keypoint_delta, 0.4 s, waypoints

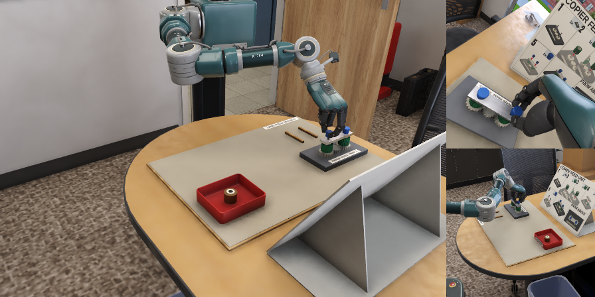R 298 465 928, 3 100 0, 57 -2 -82, 13, tips 14 32 125, 25 59 126, 6 60 125, -10 42 56, -22 42 51. Base. Camera 566, 1 49 87, 100 -1 0

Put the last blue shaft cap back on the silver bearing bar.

R501502500509500490494501512t502512497i498492498m500496499r500500501l501499501 B500500500
